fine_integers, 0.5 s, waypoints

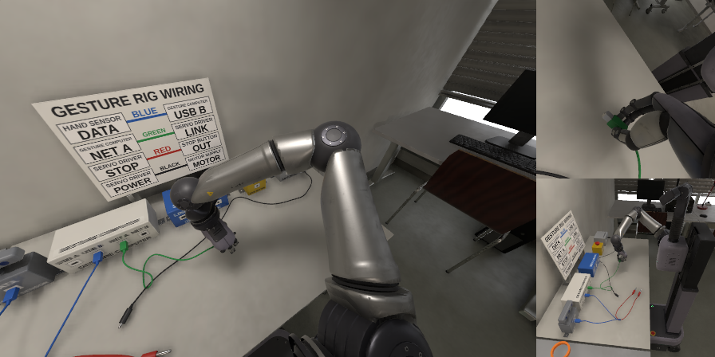R 395 -70 84, 37 -4 -93, -91 -23 -35, 9, tips 13 29 103, 20 51 105, 5 51 104, -8 36 47. Base. Camera 122 -43 557, 62 -37 -69, -51 -86 0
39518,-6964,8442,-22667,18093,-4689,896,1318,2920,10319,1992,5079,10454,458,5073,10418,-849,3556,4691,0,0,0

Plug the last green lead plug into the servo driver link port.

43444,-2318,8442,-21614,9222,-4993,0,1500,4471,9683,1846,4314,10190,437,4287,10081,-846,3519,4771,7,-1,7
